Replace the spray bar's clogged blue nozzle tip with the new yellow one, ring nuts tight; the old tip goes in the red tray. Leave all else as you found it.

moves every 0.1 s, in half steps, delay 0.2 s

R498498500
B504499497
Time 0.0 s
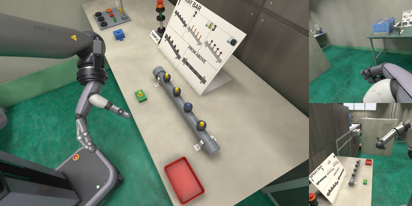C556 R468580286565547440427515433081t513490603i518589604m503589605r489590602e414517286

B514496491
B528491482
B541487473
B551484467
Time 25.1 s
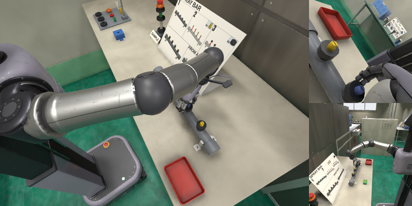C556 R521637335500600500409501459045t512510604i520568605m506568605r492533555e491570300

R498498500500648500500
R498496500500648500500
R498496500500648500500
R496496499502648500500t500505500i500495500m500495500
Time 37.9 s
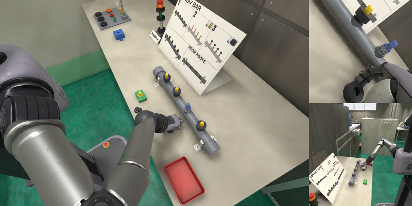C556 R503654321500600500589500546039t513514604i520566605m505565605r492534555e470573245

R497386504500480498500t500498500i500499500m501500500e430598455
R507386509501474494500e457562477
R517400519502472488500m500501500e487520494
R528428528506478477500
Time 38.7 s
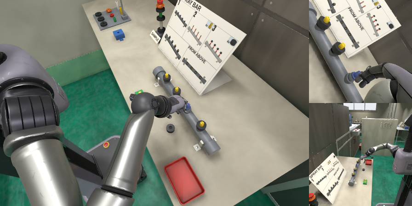C556 R509628326516599505577484562037t513514604i520564605m505564605r492534556e461586238

R544498543514490462500
R530500531510492473500
R515500518506494485500
hold
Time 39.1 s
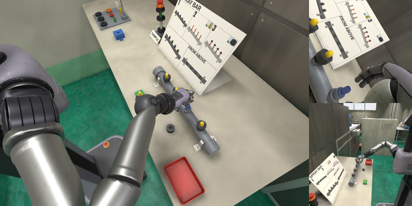C556 R517627333536592514568464564037t513514604i520564605m505564605r492534556e466577241

R499498504
hold
hold
hold
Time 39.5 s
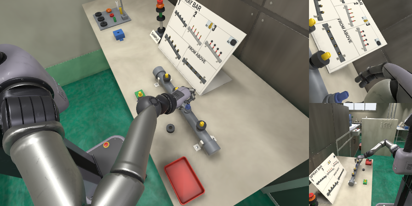C556 R518627334538591515566461564037t513514604i520564605m505564605r492534556e467576242

R500502502504514503500t500503500i500499500m500499500
R500504502511528506500t500508499i500497499m500496499r500500498
R499506504515540506500t500503500i500499500m500499500r500501500
R501508504519544507500t500498500r500500501
R501508504519546507500t500496501r500500501
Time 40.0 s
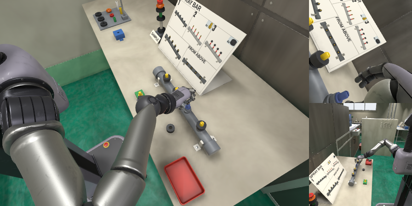C556 R518627334538591515572461557031t513519604i520562605m505562605r492534555e470572244

R502508502519546507500
R499506504519546507500
R499506504519546507500
R499508504517544509500
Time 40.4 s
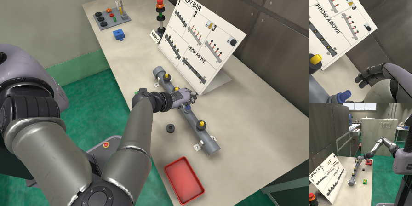C556 R518629334538591515585459532035t512515605i520563605m505563605r492534556e476566252

R502510502517542509500t500501500
R506520503511530506500t500506499i500498500m500498500r500500499
R509530505t500504500i500497500m500497500r499500500
R507528505t500505500i500496500m500495500r499500500
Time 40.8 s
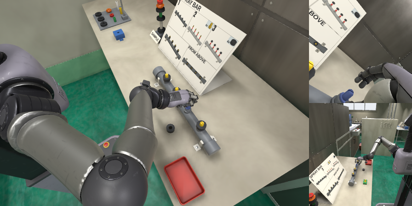C556 R519630334537592515592462506035t513516605i520563605m505563605r492534556e481564260

R503518505498498500500i500496500m500495500r500500501
R500506502498496500500t500504500i500496500m500495500r501500500
R498502500498494500500t500504500i500496500m500495500
Rt500504500i500496500m500495500
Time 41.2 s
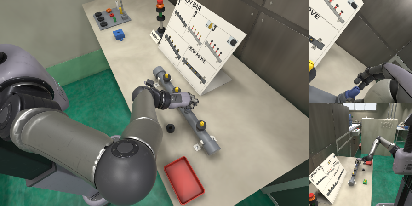C556 R520634335537592515592462502024t513521604i520558605m505557605r491534556e482564263

Rt500504500i500496500m500495500
R500498502t500504500i500496500m500495500
Rt500504500i500496500m500495500
Rt500499500i500495500m500500499
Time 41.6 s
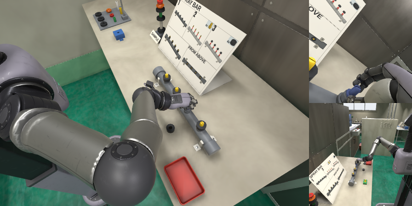C556 R520635335537592515592462504014t513526605i520554605m505551605r492534555e482564262

Ri500495500m500501500
R498494502t500508498i499497499m500496499
R498482502t501515495i499495497m500492497r500500498
R498464502500506498500t501512496i499497498m500494497
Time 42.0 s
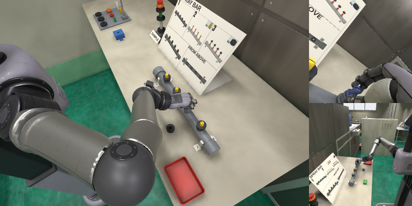C556 R520634335537592515592462504011t513526605i520549606m505550605r492534555e482564262

R498446502504518499500t501512496i499496498m500494497r500500497
R497442493508530499500t501512496
R493448477510540500500r500500498
R490464458510544500500r500500498
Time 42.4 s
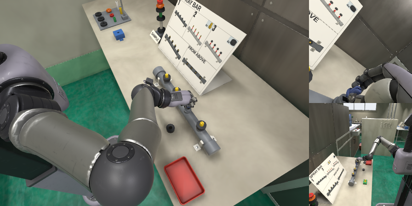C556 R520629335538591514592462499007t513529604i520549604m506549605r492534553e481562262

R487480439512546500500r500500498
R485492427512548500500t501514495i499494498m499492497r500500498
R484502421512548502500t501516494m499491496r500500498
R484510421512548502500t501517494i499493498r500500498
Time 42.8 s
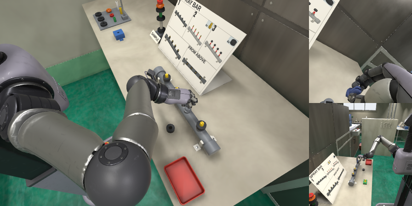C556 R519623327541591511589463474007t513529604i520549604m506549605r492534550e480562259

R483518423512548502500r499501498
R485524423512548500500t501517493
R485526423510548500500
R485528425510548500500
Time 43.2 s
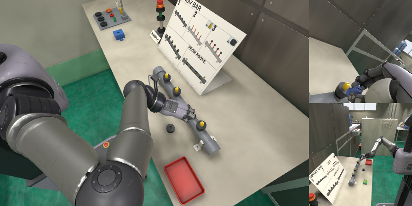C556 R516625314542590506579466449006t513530604i520549605m506548605r492534548e477567253

R483528425512548502500m499490495r500501499
R483528425512548502500
R485528423512548500500
R485528423512548500500
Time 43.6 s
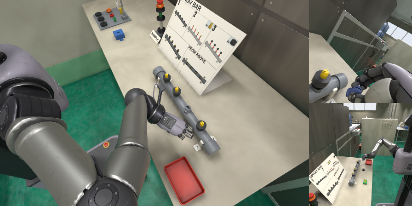C556 R514630302543590501563471428006t513530604i520549605m505548605r491535547e473572248

R485528423512548500500
R485528425512548502500
R485528425510548501500
R485528425510546501500
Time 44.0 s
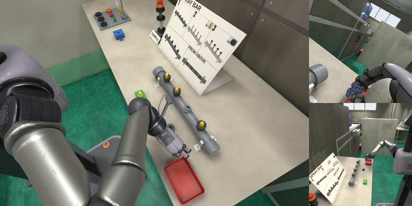C556 R512634289542590496541477412006t513530604i520549605m505548605r491536547e467578242

R487526427510546500500
R489522440510538500500
hold
hold
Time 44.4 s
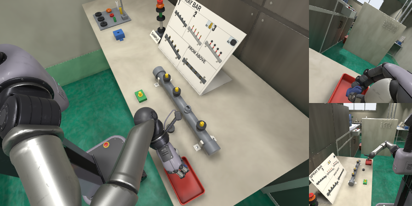C556 R510639276540591491517483403006t513530604i520549605m505548605r491536547e460584237

R498500498
hold
hold
R498520502
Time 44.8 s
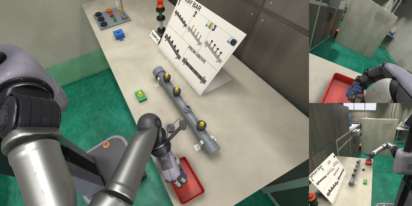C556 R509640273539591490510485402006t513530604i520549605m505548605r491536547e459585236

R495542503
R495552503
R497546504500502500500
R497534504
R497524504t500512496i499495498m500492496
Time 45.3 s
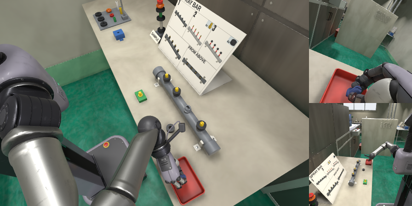C556 R509646273539591490510485402006t513530604i520549605m505548605r491536547e463582238

R498516502500498500500t500504499i500498499m500497499
R500508502500496500500t500499500i500501500m500501500
Rt500499500i500502500m500502500
Rt500498500i500504500m500503500
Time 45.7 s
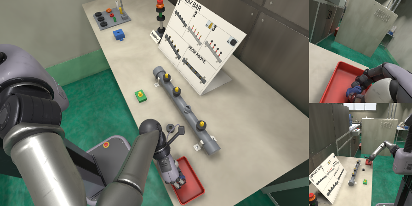C556 R508651273540591490509485402007t513529604i520549605m505549605r491536547e465581240

Rt500496500i500504500m500504500
Rt500492500i500507500m500508500r500499504
Rt500494500r500498505
Rr501498506
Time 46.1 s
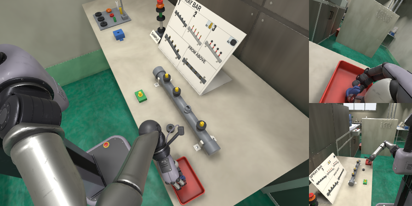C556 R508651273539591490511485402015t513526604i520554605m505553605r491536547e465581240

R498494502t500498500r500499505
R498472502
R497448508498498500500t500495500i500504500m500504500
R484440538497492506500t500494500i500506500m500506500r500500501
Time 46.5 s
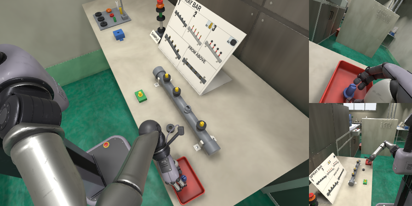C556 R508651273539591490511485402026t513520604i520558605m505559605r492533554e464581239

R469450574499484510500
R455470609498476514500m500502500e586430574
R449484624498474516500e601418606
R444496631497472520500e603416635
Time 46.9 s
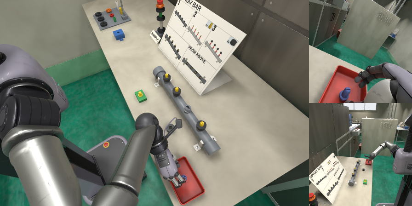C556 R505642280537592492516485402036t513515604i520564605m506564605r491533555e468577243

R441498635499472520500e592416657
R441500635499472520500e573416671
R439498634499472520500e553430674
R440498632497472520500
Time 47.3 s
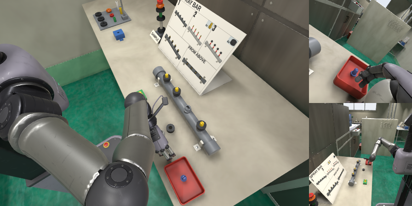C556 R497641301529595496533486407037t513514604i520564605m506564605r491533555e484564266

R440498632499472520500
R440500632499472520500
R441500635499472520500
R441498635499472518500
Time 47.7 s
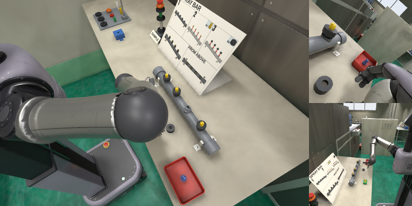C556 R487641322520598498548488413037t513514604i520564605m506564605r491533555e489558291

R441498635499472518500
R441498635499470518500
R442498631499472518500e477518600
R448498618500474516500
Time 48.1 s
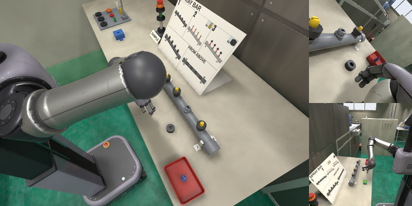C556 R478641344510599499562493422037t513514604i520564605m506564605r491533555e487558311

R455498598500478514500
R470498562
hold
R494498511502498502500
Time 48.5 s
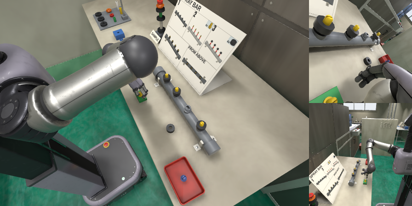C556 R470641362501600499573498432037t513514604i520564605m506564605r491533555e483561324

hold
hold
hold
R500522500t500502500m500499500
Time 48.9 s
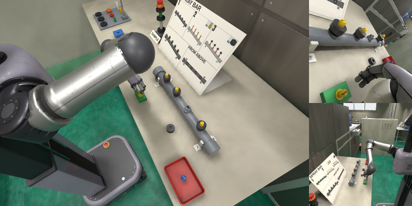C556 R469641365500600500574500433037t513514604i520564605m506564605r491533555e482561325

R502542500t500507499i499498500m500497499r500500499
R502552500t500502500i499500500m500499500r500501500
R502546502t500505499i499498500m500498499r500500499
R498530502500498498500t500501501i500498501m500498501r500500501
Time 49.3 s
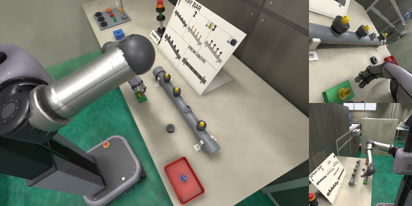C556 R469646365500600500574500433032t513518604i520563605m506562605r491534555e483564326

R498516502502496498500t500502501i500496501m500496501
R498506500502494500500t500502501i501496501m500496501
R498502500500492500500t500504500i500494500m500495500
Rt500505500i500493500m500494500
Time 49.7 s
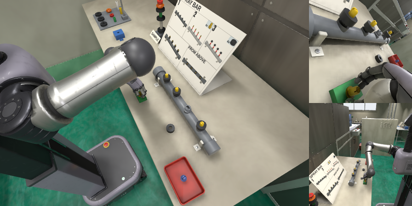C556 R469650365500600500575500434026t513520605i520560606m505559606r491534556e482566327

Rt500504500i500493500m500494500
Rt500504500i500493500m500494500
Rt500504500i500493500m500494500
Rt500504500i500493500m500494500
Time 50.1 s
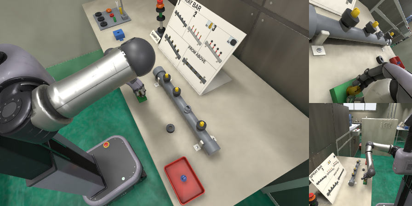C556 R469650365500600500577500436014t513525605i520552606m505552606r491534556e482566327

Rt500505500i500494499m500498499
R498492500t500503499i499496498m500497498
R498482500t500509497i499494497m499495497r500500498
R500466500t501514495i498493497m499493497
